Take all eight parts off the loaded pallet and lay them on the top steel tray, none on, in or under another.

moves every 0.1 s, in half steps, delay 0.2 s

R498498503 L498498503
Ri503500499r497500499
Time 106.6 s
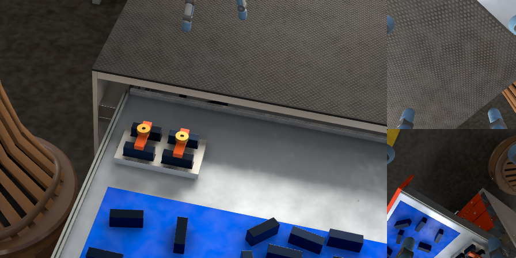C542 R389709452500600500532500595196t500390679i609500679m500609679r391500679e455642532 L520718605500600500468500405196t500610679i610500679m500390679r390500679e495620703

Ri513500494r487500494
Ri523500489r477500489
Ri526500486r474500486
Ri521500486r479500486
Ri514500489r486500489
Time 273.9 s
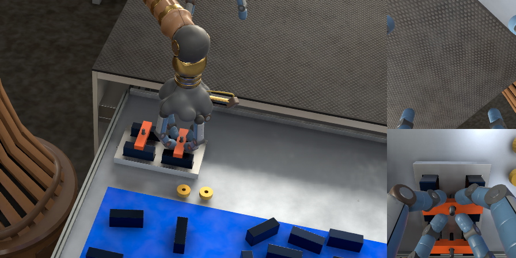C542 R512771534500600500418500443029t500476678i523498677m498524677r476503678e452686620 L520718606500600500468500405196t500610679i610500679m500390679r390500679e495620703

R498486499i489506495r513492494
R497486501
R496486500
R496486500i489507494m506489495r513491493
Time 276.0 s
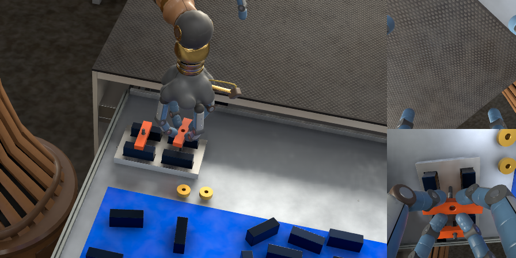C542 R513761533500600500411500455029t500476678i523499678m498525678r475502678e454680620 L520718606500600500468500405196t500610679i610500679m500390679r390500679e495620703

R531502465500534500500
R533502462500534500500
R532504459501536498500
R532504459499536497500
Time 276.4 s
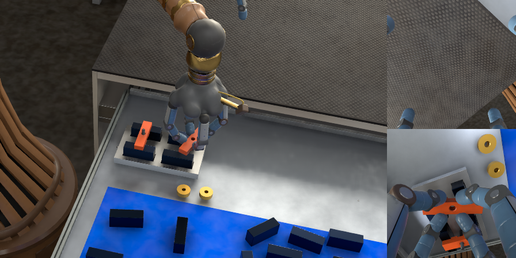C542 R520762527499600500402499479029t500476678i523499678m498525678r475502678e457679611 L520718606500600500468500405196t500610679i610500679m500390679r390500679e495620703

R533502457499534497500
R533502457499534497500
R533502457499534497500
R533504457500534500500
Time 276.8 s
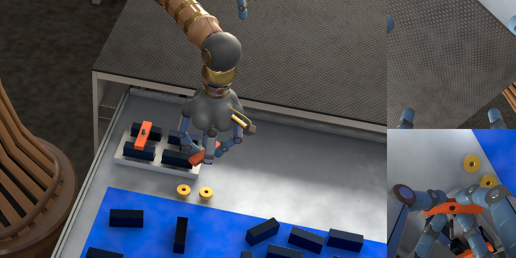C542 R528764517500600500400500507029t500476678i523499678m498525678r475502678e461678599 L520718606500600500468500405196t500610679i610500679m500390679r390500679e495620703

R532504459501534498500
R534504460499534497500
R537504462499534497500
R535508463499534497500t499510494m509489494
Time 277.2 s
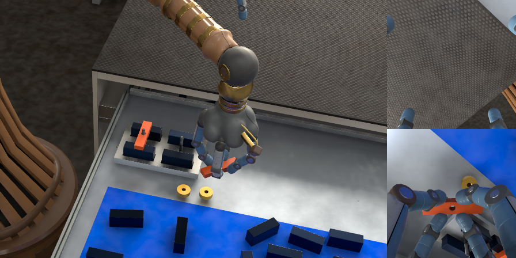C542 R536765508499600500405499533029t500476678i523499678m498525678r475502678e463678584 L520718606500600500468500405196t500610679i610500679m500390679r390500679e495620703

R531512465499534497500t499510494
R525522471499534497500t499510495i489509494
R518532478501536498500t499510495
R507538488501536498500t499510495
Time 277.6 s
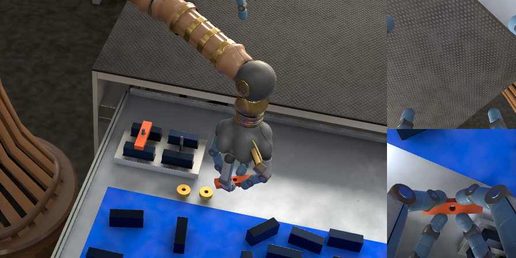C542 R545768500499600500417499556029t500476678i523499678m498525678r476502678e463679567 L520718606500600500468500405196t500610679i610500679m500390679r390500679e495620703

R500534496499534497500t499510495
R496528502499528497500t499510495
R493520503499524497500t499510495
R493514503501518498500t499510495
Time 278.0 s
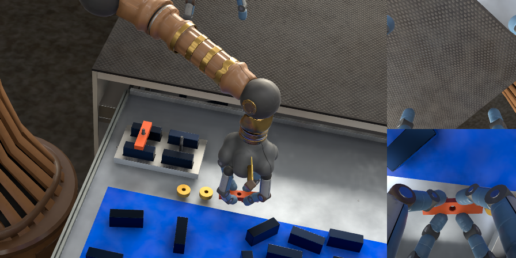C542 R547776497499600500435500576029t500476678i523499678m498525678r476502678e461683555 L520718605500600500468500405196t500610679i610500679m500390679r390500679e495620703

R494506501501512498500t499510495
R494502501t499510495
R494498501t499510495
Rt498510495
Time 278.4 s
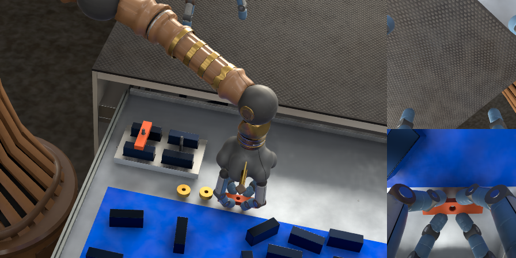C542 R547780498500600500444500583029t500476678i523499678m498525678r476502678e460685554 L520718606500600500468500405196t500610679i610500679m500390679r390500679e495620703

Rt498510495
Rt498510495
Rt498510495
R493494503t498510495
R491494504t498510495
Rt498510495
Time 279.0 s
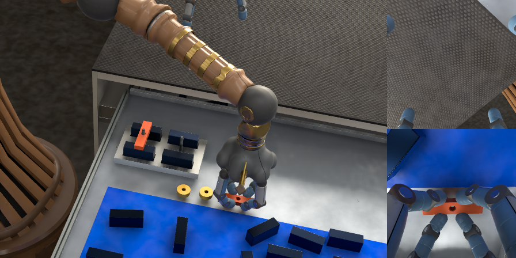C542 R547780498500600500445500583029t500476678i523499678m498525678r476502678e460686554 L520718605500600500468500405196t500610679i610500679m500390679r390500679e495620703

Rt498510495
Rt498510495
Rt498510495
Rt498510495
R493498503t498510495
R495500504t498510495
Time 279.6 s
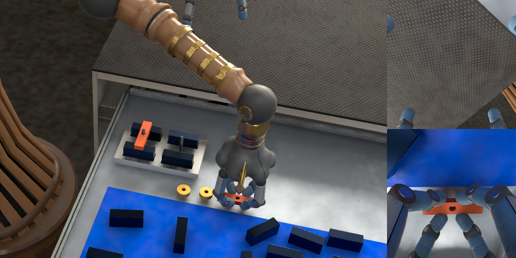C542 R547780498500600500445500583029t500476678i523499678m498525678r476502678e461685555 L520718606500600500468500405196t500610679i610500679m500390679r390500679e495620703

R496502502t498510495
R493500500t498510495
R493500500t498510495
R494500501t498510495
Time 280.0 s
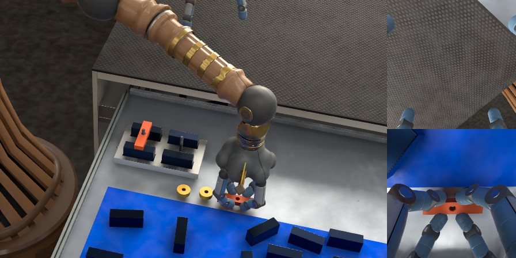C542 R547781498500600500445500583029t500476678i523499678m498525678r476502678e460686554 L520718606500600500468500405196t500610679i610500679m500390679r390500679e495620703

R494500501t498510495
R493500503t498510495
R493500503t498510495
R494500501t498510495
